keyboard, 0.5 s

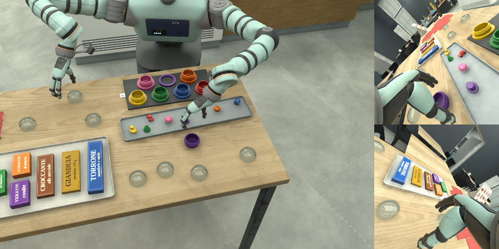R -398 891 924, 0 100 0, -44 0 -90, 71, tips 13 -3 105, 18 81 106, 4 81 105. L 58 945 834, 0 100 1, 87 -1 50, 71, tips 13 2 105, 18 -81 105, 4 -82 105. Base. Camera 1822, 3 76 65, 100 -3 0

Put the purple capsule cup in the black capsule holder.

L> a8 f18 s39 e1
